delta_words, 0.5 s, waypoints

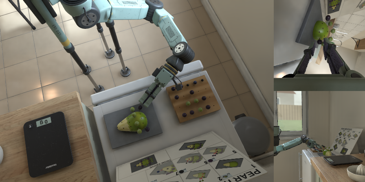R -12 788 229, -63 32 -70, -7 -93 -36, 25. Base. Camera 1699, -6 94 32, 100 6 0

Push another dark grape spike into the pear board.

R right 59 up 29 away 32 tipaway 31 ccw 14 tipleft 5 B500500500
